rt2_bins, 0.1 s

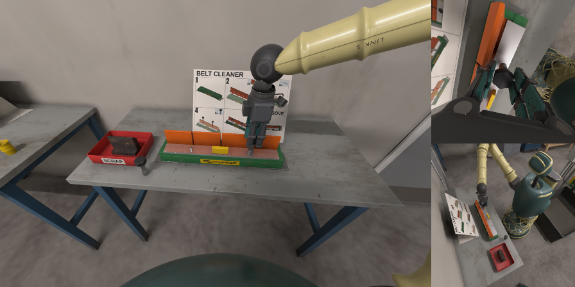R 535 -177 941, 0 0 -100, -99 10 0, 37. Camera 134 -9 1286, 74 -7 -67, -10 -99 0

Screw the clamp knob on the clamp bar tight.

0 128 128 128 128 128 128 124
